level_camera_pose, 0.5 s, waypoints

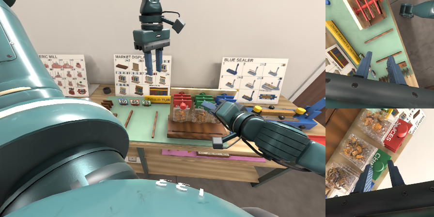R 169 263 305, -29 36 89, -71 -71 6, 34. L -30 155 391, 0 100 0, -69 0 -73, 34. Base. Head 42 41. Camera 488, 0 66 75, 100 0 0
R542566326471536589429429506034 L492539348500600500431500427034 B500500500 E500500

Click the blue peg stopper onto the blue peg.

R542566324472536589429429506034 L495541347503600498434500425034
